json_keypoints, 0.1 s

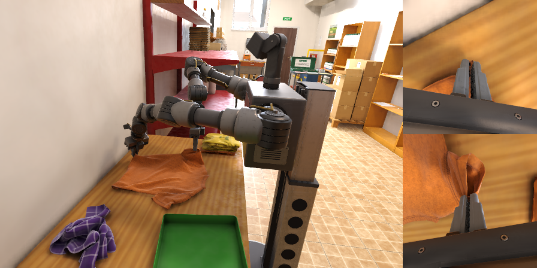R 363 -160 894, 0 2 -100, 0 -100 -2, 3. L 681 -125 844, 29 -29 -91, -65 -76 4, 5. Base. Camera 209 978 1414, 10 -93 -36, -99 -12 4
{"right": {"points": [362.8, -162.2, 1014.2, 362.8, -148.4, 894.4, 362.8, -171.4, 894.0]}, "left": {"points": [646.5, -90.0, 952.9, 672.9, -134.9, 844.1, 689.4, -115.7, 843.1]}, "base": [0.0, 0.0, 0.000]}

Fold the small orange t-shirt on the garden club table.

{"right": {"points": [357.2, -138.6, 1032.8, 357.2, -122.6, 913.5, 357.2, -142.5, 912.5]}, "left": {"points": [646.1, -78.9, 967.6, 673.2, -122.3, 858.3, 688.7, -100.5, 856.7]}}
